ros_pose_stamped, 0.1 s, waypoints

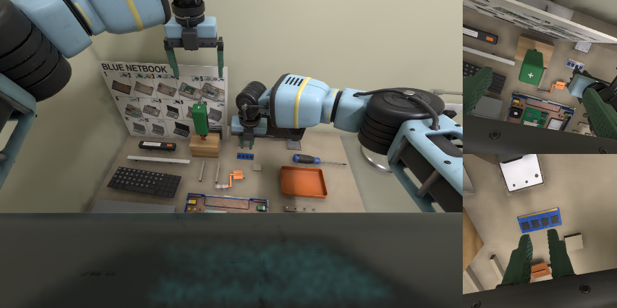R 522 -57 892, 0 0 -100, -11 -99 0, 20. L 579 90 1143, 0 0 -100, 0 -100 0, 110. Base. Head 0 54. Camera 106 0 1418, 58 0 -81, 0 -100 0
right_pose: {position: {x: 0.5216, y: -0.0567, z: 0.8924}, orientation: {x: -0.998, y: 0.056, z: 0.000, w: 0.001}}
right_gripper: {position: 0.0200}
left_pose: {position: {x: 0.5791, y: 0.0897, z: 1.1433}, orientation: {x: 1.000, y: 0.001, z: 0.000, w: 0.000}}
left_gripper: {position: 0.1100}
base: {forward: 0.0000, left: 0.0000, turn_left: 0.000}
head: {pan: -0.001, tilt: 0.949}

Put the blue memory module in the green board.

right_pose: {position: {x: 0.5216, y: -0.0566, z: 0.8884}, orientation: {x: -0.998, y: 0.056, z: 0.000, w: 0.001}}
right_gripper: {position: 0.0600}
left_pose: {position: {x: 0.5791, y: 0.0897, z: 1.1429}, orientation: {x: 1.000, y: 0.001, z: 0.000, w: 0.000}}
base: {forward: -0.0002, left: 0.0003, turn_left: 0.000}
head: {pan: -0.013, tilt: 0.949}
